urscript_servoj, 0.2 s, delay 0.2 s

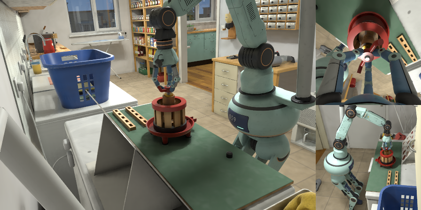R joints -8 14 99 -2 61 78, 451 58 214, -4 -2 -100, 36 -93 0, 24, tips 0 -21 146, 15 10 146, -18 10 147. Torso joints 280. Base. Camera 809 881 473, -33 -88 -34, -93 37 -6
servoj([-0.1371, 0.2450, 1.7329, -0.0342, 1.0721, 1.3609])
rq_move(212)
set_thumb([0.000, -0.021, 0.146])
set_index([0.015, 0.010, 0.146])
set_middle([-0.018, 0.010, 0.147])
set_torso([0.280])
set_base([0.000, 0.000, 0.0000])

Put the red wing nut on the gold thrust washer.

servoj([-0.1379, 0.2439, 1.7318, -0.0346, 1.0741, 1.3609])
rq_move(194)
set_thumb([0.000, -0.028, 0.146])
set_index([0.021, 0.014, 0.146])
set_middle([-0.024, 0.014, 0.147])
set_base([0.000, 0.000, -0.0001])
